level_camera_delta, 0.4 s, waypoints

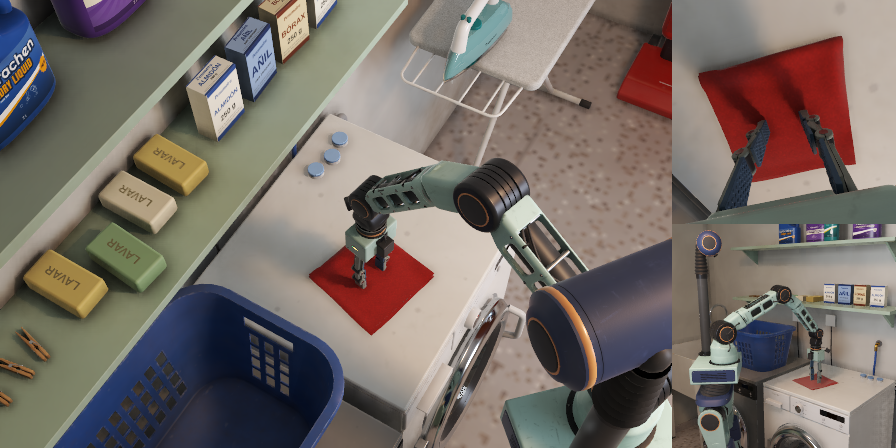R 6 1604 938, -1 100 0, 70 1 71, 51. Camera 2478, -4 83 55, 100 4 0

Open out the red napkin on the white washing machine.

R535500435498484499500
